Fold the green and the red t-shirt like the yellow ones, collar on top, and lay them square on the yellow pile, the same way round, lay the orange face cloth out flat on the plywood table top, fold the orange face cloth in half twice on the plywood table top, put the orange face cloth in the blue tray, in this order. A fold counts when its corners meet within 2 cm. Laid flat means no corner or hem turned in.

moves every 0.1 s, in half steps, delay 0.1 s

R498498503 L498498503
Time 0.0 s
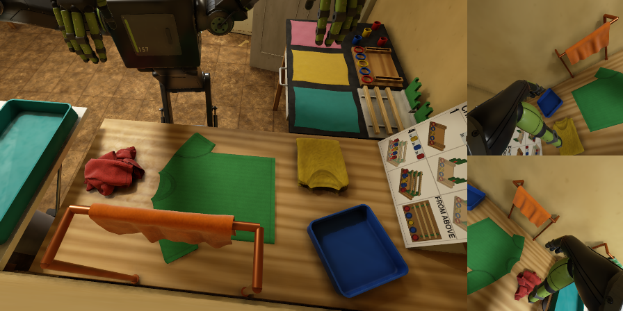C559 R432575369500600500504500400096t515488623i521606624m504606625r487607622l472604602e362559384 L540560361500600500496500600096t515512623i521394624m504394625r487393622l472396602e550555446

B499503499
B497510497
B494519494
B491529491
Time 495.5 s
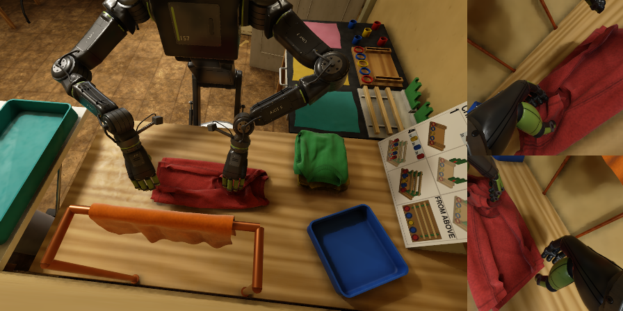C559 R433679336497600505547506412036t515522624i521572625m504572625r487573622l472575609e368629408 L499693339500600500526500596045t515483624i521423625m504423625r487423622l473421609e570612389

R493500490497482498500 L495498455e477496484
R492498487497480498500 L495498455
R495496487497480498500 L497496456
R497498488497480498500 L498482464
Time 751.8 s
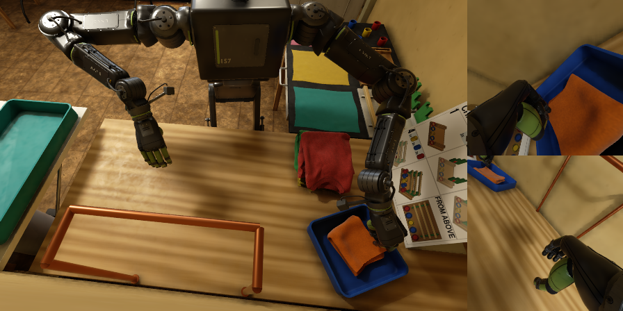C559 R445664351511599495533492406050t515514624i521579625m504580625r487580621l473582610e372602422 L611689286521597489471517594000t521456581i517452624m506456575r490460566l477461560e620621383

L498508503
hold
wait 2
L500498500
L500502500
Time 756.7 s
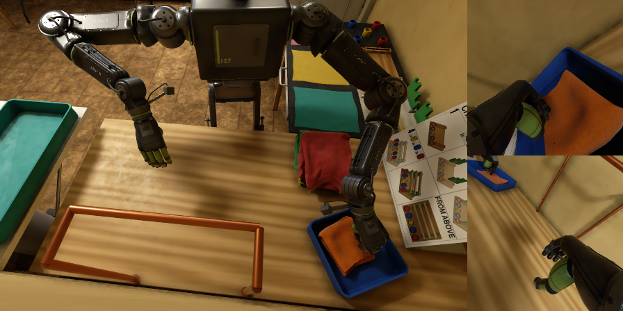C559 R445664351511599495533492406050t515514624i521579625m504580625r487580621l473582610e372602422 L603694285522597489471517594000t521456581i517451625m506456575r490460566l477461560e615625380

L499500509
L498500506i500502499
hold
hold
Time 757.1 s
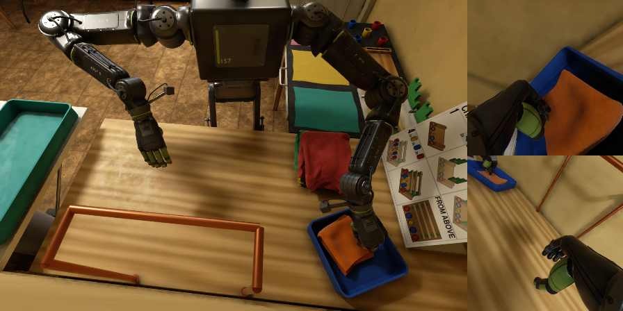C559 R445664351511599495533492406050t515514624i521579625m504580625r487580621l473582610e372602422 L602694287522597489471517594000t521456581i517453624m506456575r490460566l477461560e616625381

L500498503i500502499
L499490504499500502500i500501499
L499480504i500502499
L503470502i500502499
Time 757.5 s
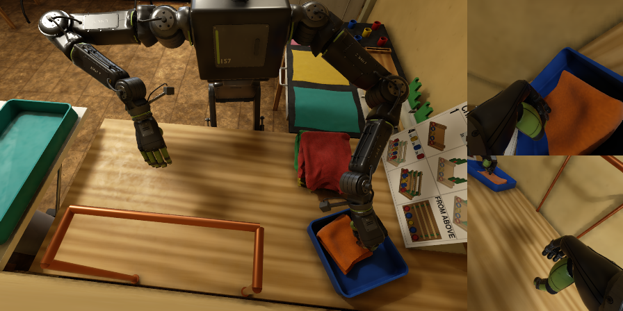C559 R445664351511599495533492406050t515514624i521579625m504580625r487580621l473582610e372602422 L602693287521597489471517594000t521456581i518454623m506456575r490460566l477461560e617625381

L507464497502502501500i500500501
L510466485i500498501
L516474474500500497500
L518484468501498496500
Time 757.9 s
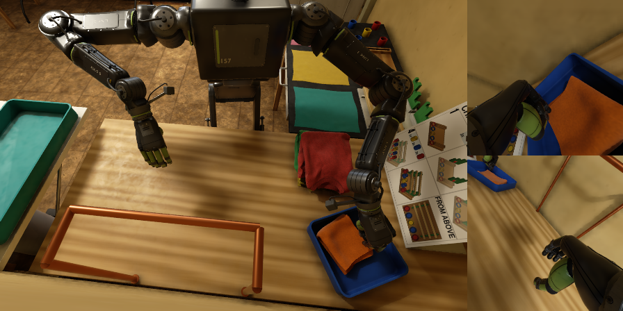C559 R445664351511599495533492406050t515514624i521579625m504580625r487580621l473582610e372602422 L604686284522597489472517594000t521456581i518453624m506456575r490460566l477461560e617622380

L519488467502498494500
L516494467502500494500
L517498470501500496500
L514498473501498496500
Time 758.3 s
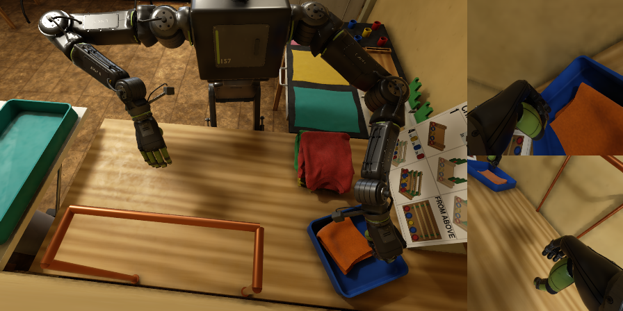C559 R445664351511599495533492406050t515514624i521579625m504580625r487580621l473582610e372602422 L608686276525596491472516595000t521456581i518453624m506456575r490460566l477461560e611622375

L508498481
L504498491500500497500
hold
hold
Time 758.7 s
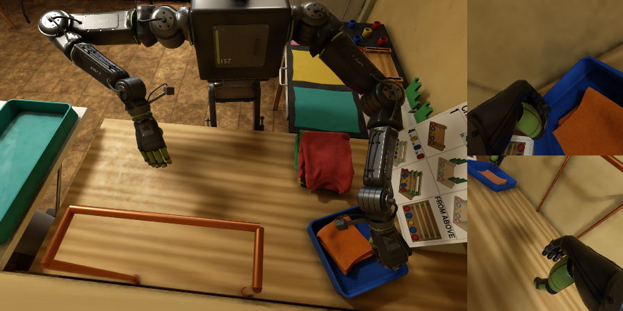C559 R445664351511599495533492406050t515514624i521579625m504580625r487580621l473582610e372602422 L609686273527596492471516594000t521456581i518453624m506456575r490460566l477461560e608622373

hold
L499500502
L497504500
L496508499
L496508499
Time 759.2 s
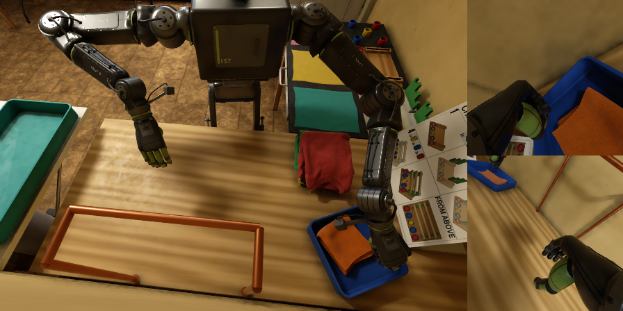C559 R445664351511599495533492406050t515514624i521579625m504580625r487580621l473582610e372602422 L609686273527596491471517594000t521456581i518453624m506456575r490460566l477461560e608623372

L496508499498500499500
L496508499
L497508500
L497508500
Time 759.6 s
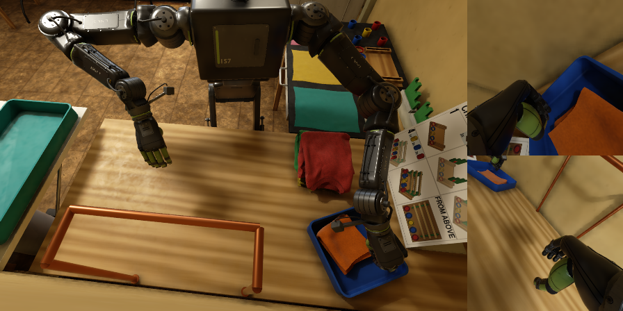C559 R445664351511599495533492406050t515514624i521579625m504580625r487580621l473582610e372602422 L608689273528596491472517594000t521456581i518453624m506456575r490460566l477461560e606624372

L497508500
L496508499
L497508500
L499508502
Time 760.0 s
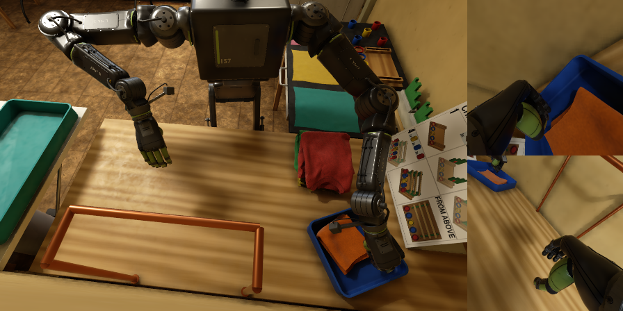C559 R445664351511599495533492406050t515514624i521579625m504580625r487580621l473582610e372602422 L607691272528596491472517594000t521456581i518453624m506456575r490460566l477461560e605626371

L499508502e493500495
L497508500e492500494
L497508500e491504496
L499510502e492506497
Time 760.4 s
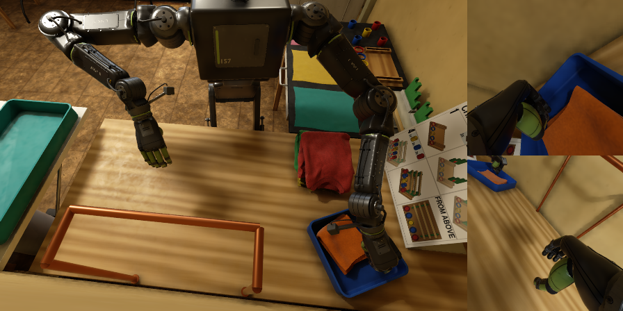C559 R445664351511599495533492406050t515514624i521579625m504580625r487580621l473582610e372602422 L607693272528596491472517594000t521456581i518453624m506456575r490460566l477461560e603626370

L499508502
L499508502
L499508502
L500508503
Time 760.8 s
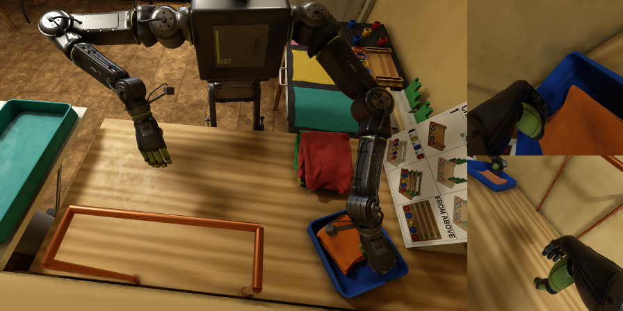C559 R445664351511599495533492406050t515514624i521579625m504580625r487580621l473582610e372602422 L606696272528596491472517594000t521456581i518453624m506456575r490460566l477461560e602627370

L500504503
hold
hold
L502498504
L504500505498498499500
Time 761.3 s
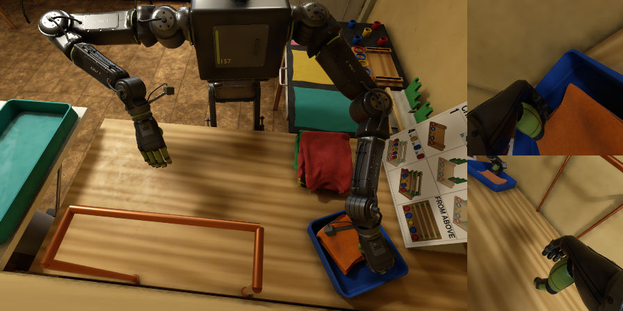C559 R445664351511599495533492406050t515514624i521579625m504580625r487580621l473582610e372602422 L606697272528596491472517594000t521456581i518453624m506456575r490460566l477461560e602628370

L504502508
L504502508
L506500509
L506498512
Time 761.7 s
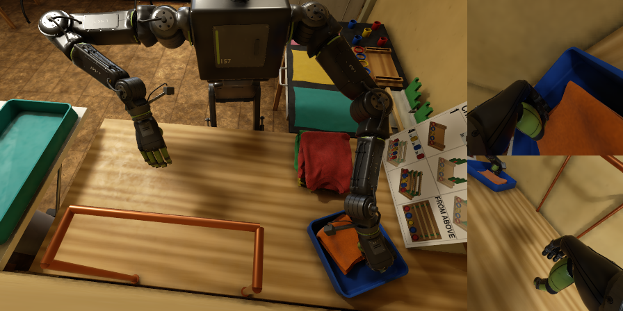C559 R445664351511599495533492406050t515514624i521579625m504580625r487580621l473582610e372602422 L607698273529595491471518594000t521456581i518453624m506456575r490460566l477461560e603628371

L506496512
L505498511
L503498510
L506498512
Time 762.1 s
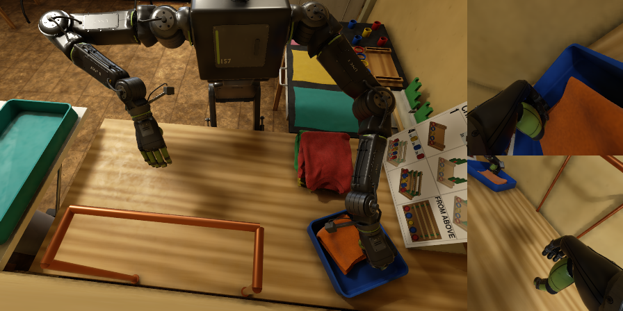C559 R445664351511599495533492406050t515514624i521579625m504580625r487580621l473582610e372602422 L608698275529595490471518594000t521456581i518453624m506456575r490460566l477461560e606628373

L506498512
L503500512
L503500512
L505498511
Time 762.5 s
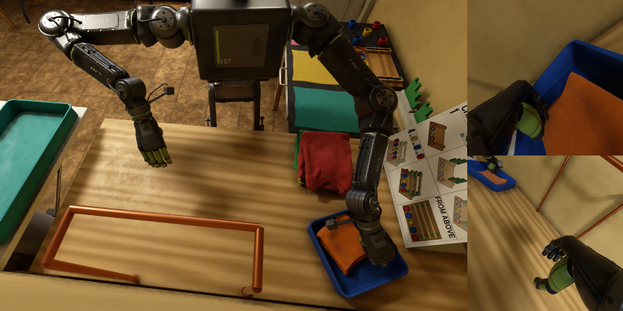C559 R445664351511599495533492406050t515514624i521579625m504580625r487580621l473582610e372602422 L609698277529595491471518594000t521456581i518453624m506456575r490460566l477461560e608628374

L504498508
L501498508
hold
hold
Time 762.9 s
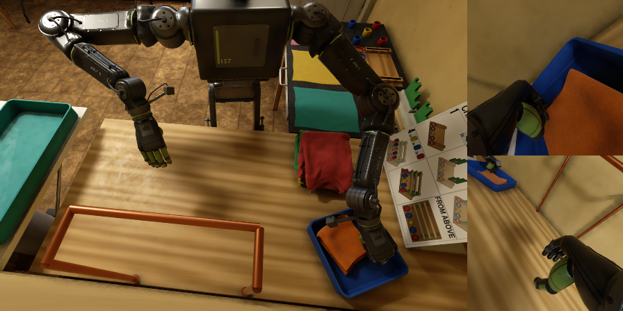C559 R445664351511599495533492406050t515514624i521579625m504580625r487580621l473582610e372602422 L609698279528595490471518594000t521456581i518453624m506456575r490460566l477461560e609628375

hold
L502496497502500501500
L506494492
L509490487
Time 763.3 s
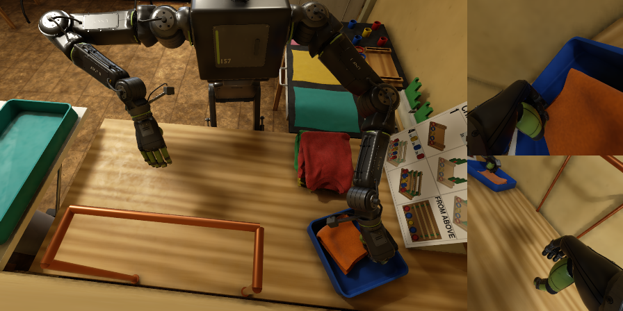C559 R445664351511599495533492406050t515514624i521579625m504580625r487580621l473582610e372602422 L610697278528596491471517594000t521456581i518453624m506456575r490460566l477461560e609627375

L509486487500500503500
L508478489
L508472496499500502500
L506472499
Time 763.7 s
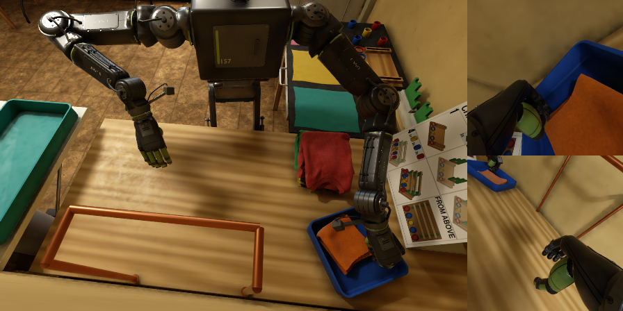C559 R445664351511599495533492406050t515514624i521579625m504580625r487580621l473582610e372602422 L612693275527596491471517594000t521456581i518453624m506456575r490460566l477461560e608626374

L506472502499500502500
L503470502498502503500
L502468501e512478504
L502474501500500503500e506482499
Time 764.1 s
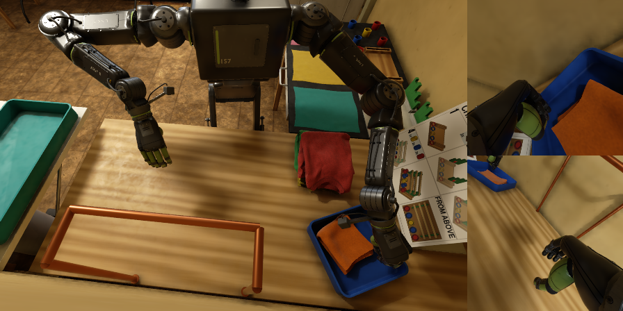C559 R445664351511599495533492406050t515514624i521579625m504580625r487580621l473582610e372602422 L613688275525596490471517594000t521456581i518453624m506456575r490460566l477461560e611622375

L502482501
hold
hold
hold
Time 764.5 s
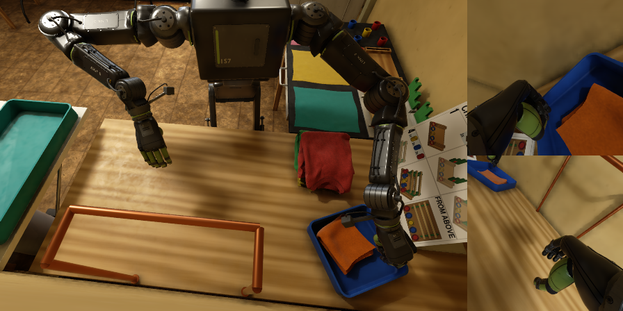C559 R445664351511599495533492406050t515514624i521579625m504580625r487580621l473582610e372602422 L613686275524597491471516594000t521456581i518453624m506456575r490460566l477461560e611621375

Lt500499502i499496502
Lt499501517i497482504
Lt497519538i497462504
Lt495542541i498457501l501500500
Lt495553525i499462496
Lt498537508i501476495l501500500
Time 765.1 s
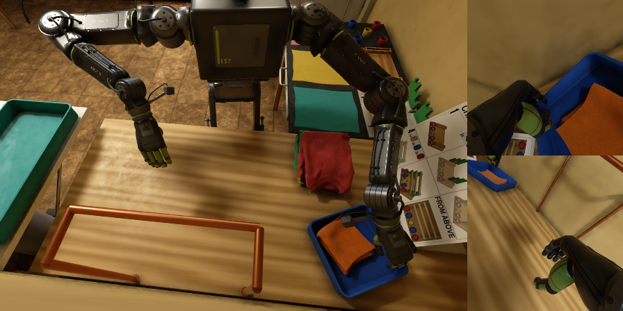C559 R445664351511599495533492406050t515514624i521579625m504580625r487580621l473582610e372602422 L613686275524597491471516594032t517482623i515412628m506456575r490460566l478461560e611621375

Lt499519498
Lt500508498
hold
hold
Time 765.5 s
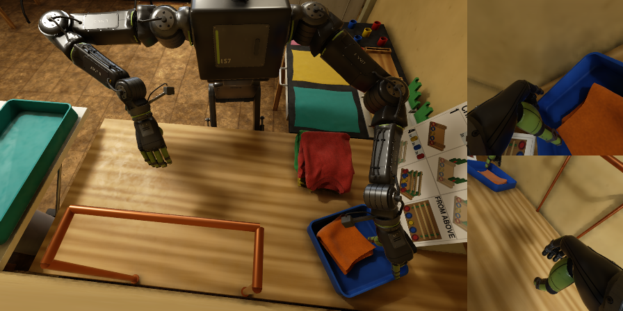C559 R445664351511599495533492406050t515514624i521579625m504580625r487580621l473582610e372602422 L613686275524597491471516594069t515511623i515397625m506456575r490460566l478461560e611621375

L497496505503500502500t500498501i499500500
L493496510509500504500t500492502i500505501
L490498515517500507500
L488498516521500508500t500492501i500505501
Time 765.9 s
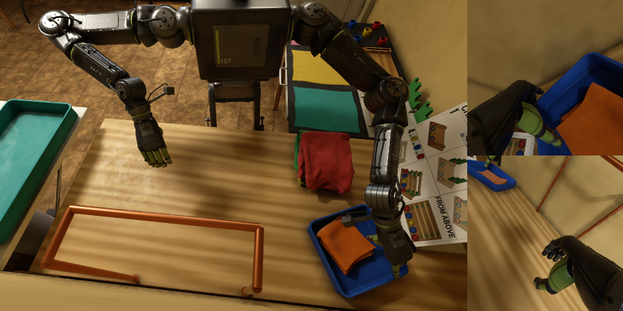C559 R445664351511599495533492406050t515514624i521579625m504580625r487580621l473582610e372602422 L612686276522597496470511595065t515508624i515400625m506456575r490460566l478461560e611620374

L488496513523500509500t500497500i500505500
L489498512522500511500t500493500i500509500
L490498510522500511500t500493500i500503500
L491500506522500511500i500503500
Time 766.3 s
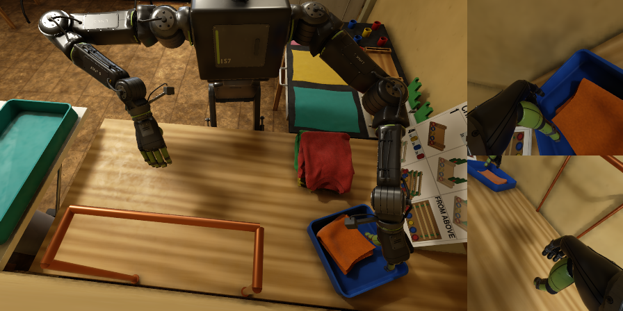C559 R445664351511599495533492406050t515514624i521579625m504580625r487580621l473582610e372602422 L609686280515598512470493595052t515500626i515409626m506456575r490460566l478461560e607619370

L492510501522500511500t500496498i500503499
L493520500521500512500t500498499i500507499
L496522499517498510500t500497500i500504500
L499516502510498507500i500502500
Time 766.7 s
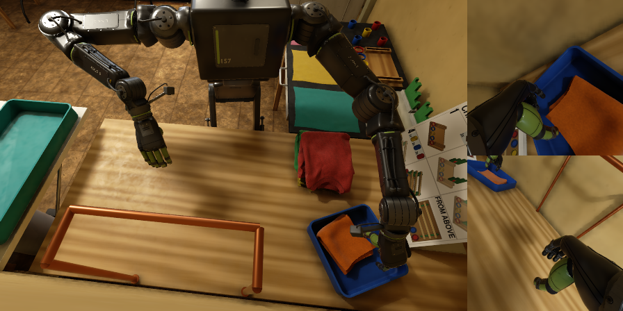C559 R445664351511599495533492406050t515514624i521579625m504580625r487580621l473582610e372602422 L607689280507596528472475593045t515494624i515413625m506456575r490460566l478461560e593620363

L499508504505500503500t500493500i500507500m500500499r500500499l501500499
Lt500497500i500502500m501500500r500499500l501500500
Lt500495500i500506500m500500499r500500499l500500499
Lt500501500i500498500m500500501r500500501l500500501
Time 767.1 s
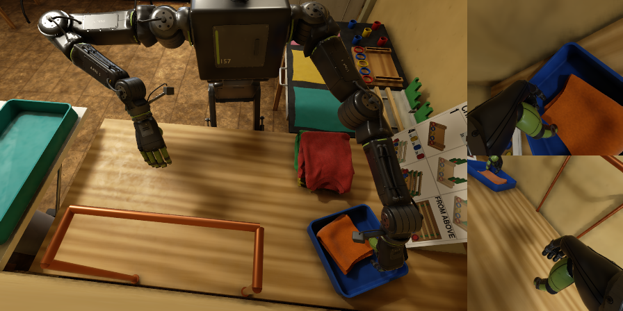C559 R445664351511599495533492406050t515514624i521579625m504580625r487580621l473582610e372602422 L606691280504595532472471591038t515490624i515418625m506456574r490460566l479461559e589621361

Ll500499500
L500500503l501500500
L502504504
L501506506m500500499
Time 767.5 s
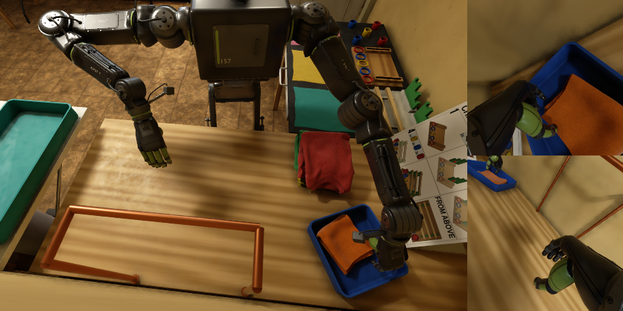C559 R445664351511599495533492406050t515514624i521579625m504580625r487580621l473582610e372602422 L607692280504595532472471591039t515491625i515416625m506456575r490460566l479461560e588621361

L501506506
L502504504
L500504503
L499506504
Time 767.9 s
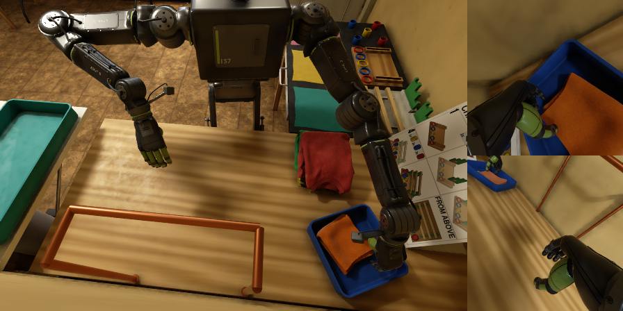C559 R445664351511599495533492406050t515514624i521579625m504580625r487580621l473582610e372602422 L607693280504595532472471591039t515491624i515416625m506456574r490460566l479461559e586622360

L499506504
L501506506
L501504506
L504504505e480502493
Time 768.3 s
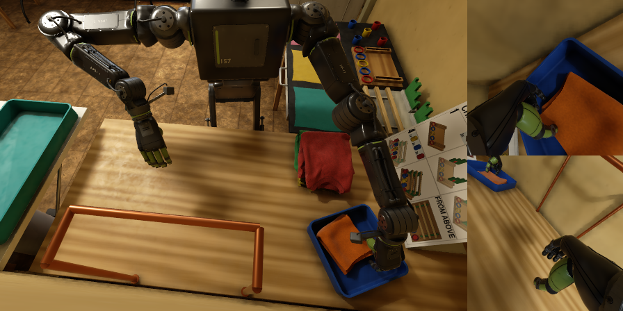C559 R445664351511599495533492406050t515514624i521579625m504580625r487580621l473582610e372602422 L607695281504595532472471591039t515491624i515416625m506456574r490460566l479461559e585622360

L504504505e471502492
L499498504i499498500e502500501
Le512500504
hold
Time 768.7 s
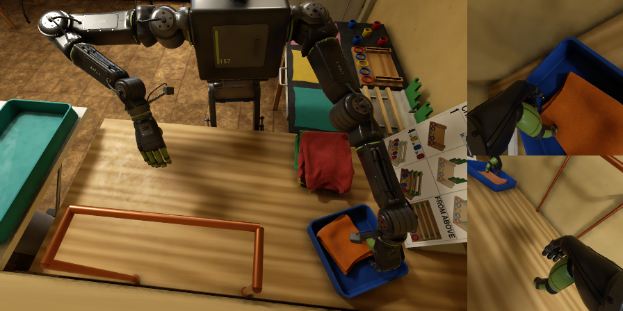C559 R445664351511599495533491406050t515514624i521579625m504580625r487580621l473582610e372602422 L607695280505595531472471592040t515491624i515416625m506456574r490460566l479461559e584622359

hold
hold
hold
L500498507
L499498512i500499501
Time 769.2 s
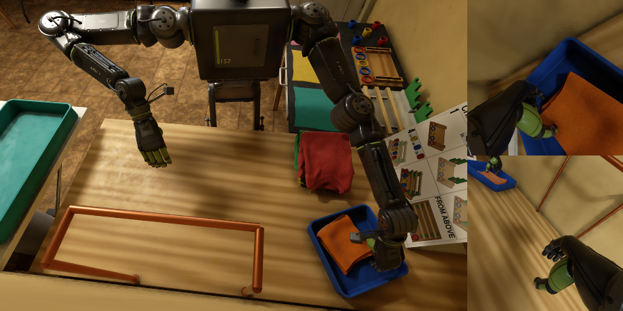C559 R445664351511599495533492406050t515514624i521579625m504580625r487580621l473582610e372602422 L607695281505595532472471591040t515491624i515416625m506456574r490460566l479461559e585622360

L498498516
L498498516
L497498515i501501500
L495496514
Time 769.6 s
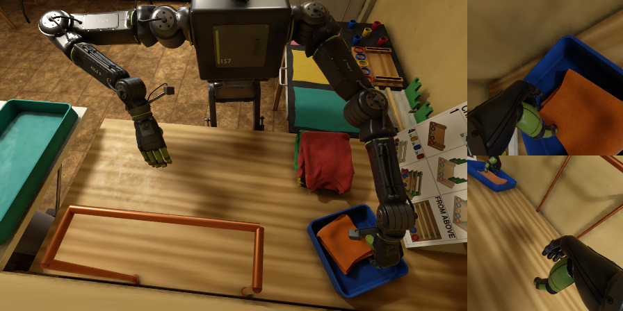C559 R445664351511599495533492406050t515514624i521579625m504580625r487580621l473582610e372602422 L606695283505595531472471592040t515491624i515415626m506456574r490460566l479461559e595622364

L496494512e516506509
L496490509501500498500
L499486509
L498484506
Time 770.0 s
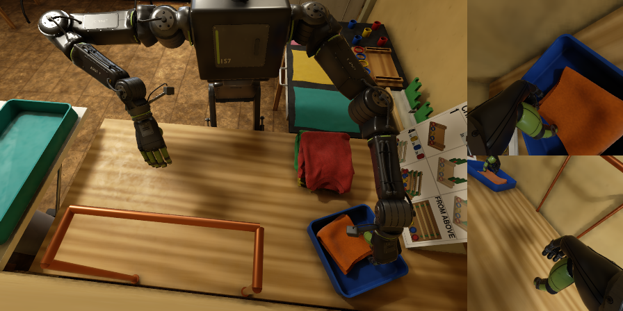C559 R445664351511599495533492406050t515514624i521579625m504580625r487580621l473582610e372602422 L605693285505595532472471591040t515491624i515415626m506456574r490460566l479461559e599622366

L501486506
L500488507
L499488509
L499488509
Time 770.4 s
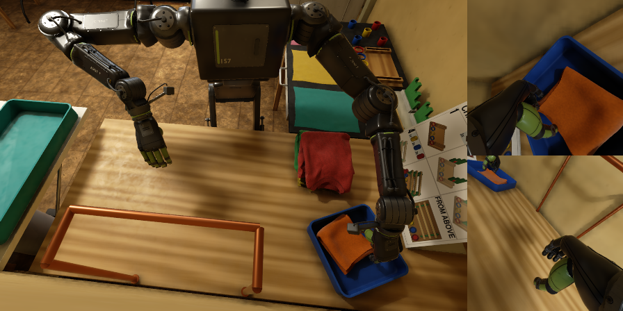C559 R445664351511599495533492406050t515514624i521579625m504580625r487580621l473582610e372602422 L605691286505595532472471591040t515491624i515415626m506456574r490460566l479461559e602621368

L499488509
L499490509
L499490509
L499490509
